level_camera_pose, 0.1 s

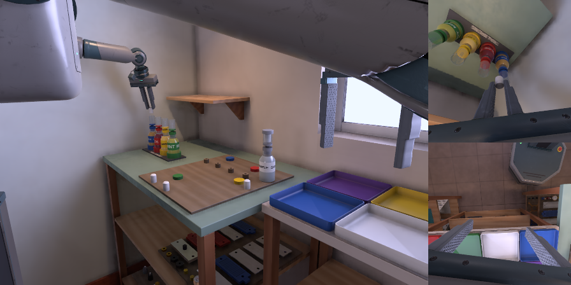R 242 122 442, 0 100 0, -43 0 90, 128. L -333 130 1409, 7 93 37, -98 1 18, 20. Base. Camera 374, -1 23 97, 100 3 0
R560530360500600500457500590128 L417533602507593537402501518020 B500500500

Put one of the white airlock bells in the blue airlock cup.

L415533612508592538402500521017
